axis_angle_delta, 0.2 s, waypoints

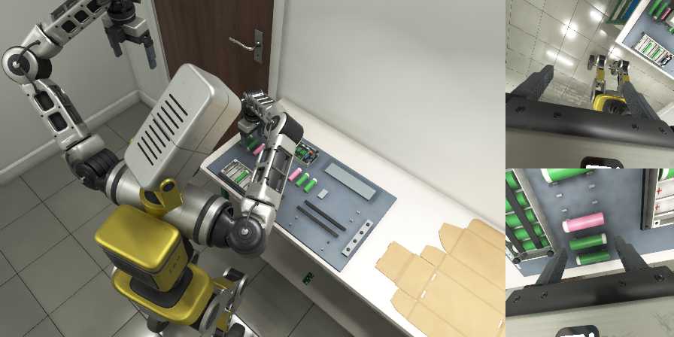R 531 -3 54, -1 0 -100, -96 27 1, 76. L 344 283 448, 0 0 -100, 0 -100 0, 110. Base. Camera -281 -384 1076, 54 25 -80, 44 -90 2

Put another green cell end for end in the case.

right position: 0.3 0.1 -0.7; rotation: 0.04 -0.99 -0.09 0.5
left position: 0.0 0.0 0.0
base: 0.0 0.0 0.0
